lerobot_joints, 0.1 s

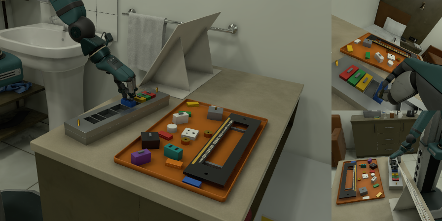R joints 76 19 130 -9 28, 206 -473 71, 30 -3 -95, -14 -99 -1, 3, tips 15 33 124, 16 60 125, 6 43 75. Torso joints 559. Base. Camera -584 -1011 475, 81 41 -43, 48 -88 6
{"j1.pos": 76.2, "j2.pos": 19.4, "j3.pos": 129.6, "j4.pos": -8.9, "j5.pos": 27.6, "grip.pos": 3, "thumb_x.pos": 14.8, "thumb_y.pos": 33.5, "thumb_z.pos": 124.3, "index_x.pos": 15.8, "index_y.pos": 60.2, "index_z.pos": 125.3, "middle_x.pos": 6.2, "middle_y.pos": 43.4, "middle_z.pos": 74.6, "t1.pos": 559.0, "forward.pos": 0.0, "left.pos": 0.0, "turn_left.pos": 0.0}

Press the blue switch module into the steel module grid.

{"j1.pos": 76.2, "j2.pos": 19.9, "j3.pos": 129.5, "j4.pos": -9.3, "j5.pos": 27.6, "grip.pos": 3, "thumb_x.pos": 14.9, "thumb_y.pos": 33.3, "thumb_z.pos": 124.4, "index_x.pos": 15.4, "index_y.pos": 60.0, "index_z.pos": 125.5, "middle_x.pos": 6.1, "middle_y.pos": 43.3, "middle_z.pos": 74.8, "t1.pos": 558.9, "forward.pos": 0.0, "left.pos": 0.0, "turn_left.pos": 0.0}
